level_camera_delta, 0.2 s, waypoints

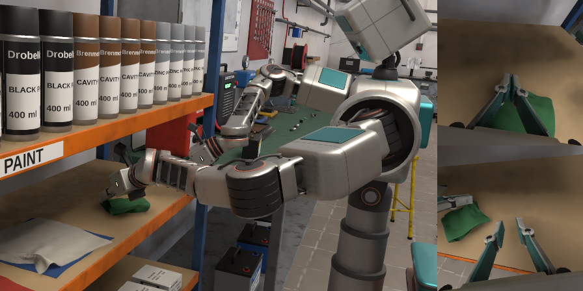R -139 451 1416, -81 59 0, 0 0 100, 27. L -276 473 1292, -58 54 61, 70 -5 72, 1. Camera 1424, 2 23 97, 100 -9 0

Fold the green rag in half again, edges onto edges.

R499499500500500500500 L500490495500500500499
